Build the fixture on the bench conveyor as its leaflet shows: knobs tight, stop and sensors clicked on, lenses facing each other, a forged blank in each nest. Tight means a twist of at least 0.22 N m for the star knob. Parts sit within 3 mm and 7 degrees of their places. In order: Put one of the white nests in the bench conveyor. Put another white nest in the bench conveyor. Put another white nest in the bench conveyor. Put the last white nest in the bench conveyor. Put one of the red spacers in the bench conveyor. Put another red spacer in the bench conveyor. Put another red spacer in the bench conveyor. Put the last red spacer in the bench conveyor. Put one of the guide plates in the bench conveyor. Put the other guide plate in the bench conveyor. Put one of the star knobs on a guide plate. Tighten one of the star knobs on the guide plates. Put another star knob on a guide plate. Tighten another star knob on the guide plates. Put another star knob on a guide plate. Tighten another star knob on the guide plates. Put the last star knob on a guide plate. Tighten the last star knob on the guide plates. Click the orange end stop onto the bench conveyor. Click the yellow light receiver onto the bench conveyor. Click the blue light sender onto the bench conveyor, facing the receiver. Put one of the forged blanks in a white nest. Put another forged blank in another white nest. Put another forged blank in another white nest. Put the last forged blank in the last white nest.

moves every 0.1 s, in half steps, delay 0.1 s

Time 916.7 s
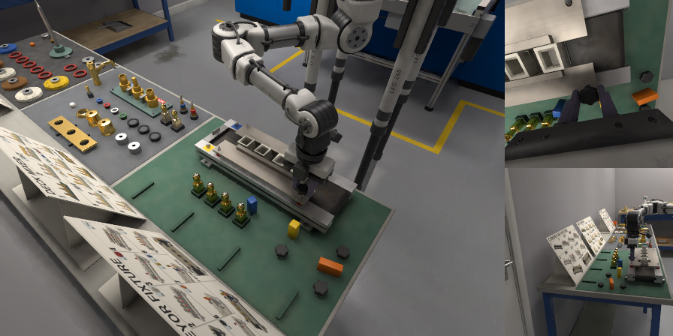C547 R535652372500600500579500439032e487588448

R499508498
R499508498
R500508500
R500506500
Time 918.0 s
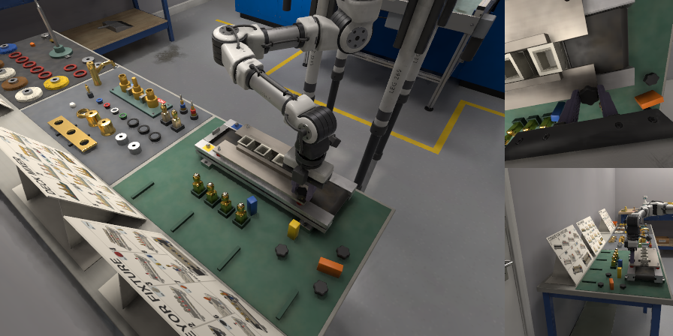C547 R535656373499600500579501439032e487590448

hold
hold
R500506497499516498500
R500508497499532498500e498502504
R500508497499538498500
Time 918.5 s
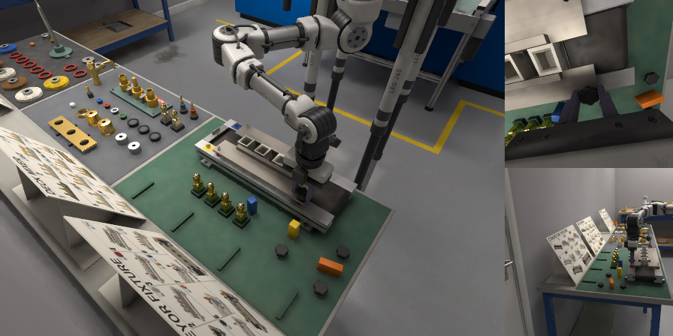C547 R535656373499600500577501436032e487590448

R500508497499538498500
R500508497499540498500
R500508497499540498500
R500508497499540498500
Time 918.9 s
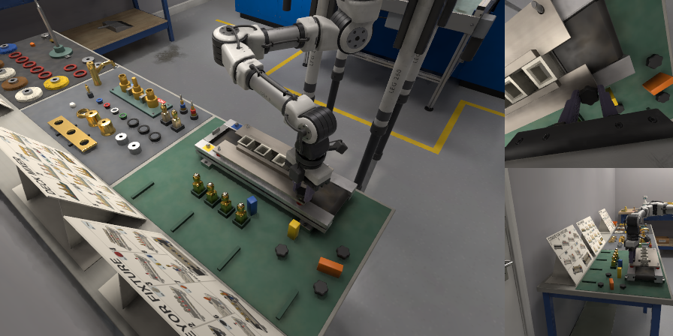C547 R535656372499600500556501417032e487590448

R500508497499540498500e500504503
R500506497499540498500e500502503
R500506497497538500500e500504503
R500506497497538500500e500508503
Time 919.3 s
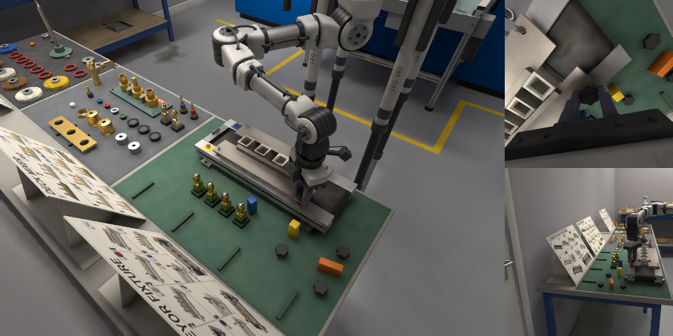C547 R535656372500600501530501405032e487590447

R500506497499540498500e498506504
R499506498499540498500
R499506498497540500500
R499506498497540500500
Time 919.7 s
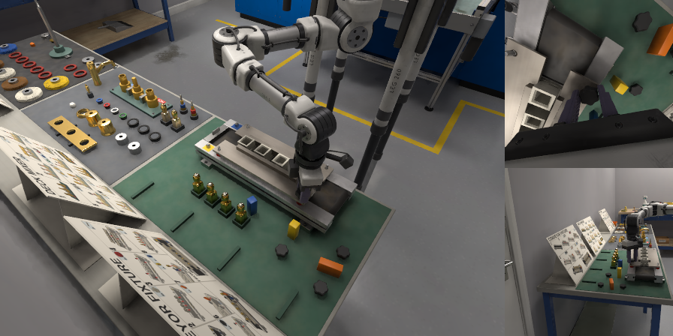C547 R536656372500600501502501400032e487591447

R499506498498540501500
R499506498500538500500
R499504498499538498500e500500503
R499504498498540501500
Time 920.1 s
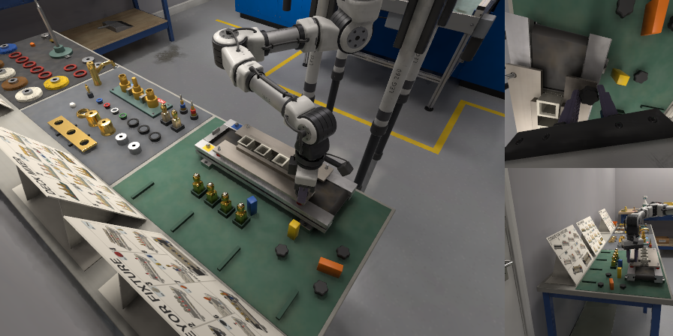C547 R536656372500600501474501403032e487592448

R499504498498540501500
R499504498500540500500
R499504498500536500500
R499504498498522501500
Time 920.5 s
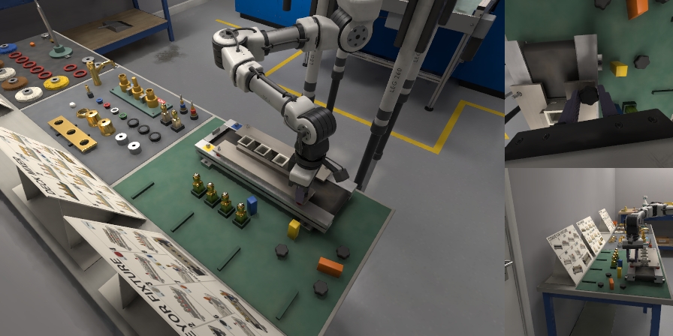C547 R536656372500600501448500415032e487592447

hold
hold
R499504498500518500500
R499504498500534500500
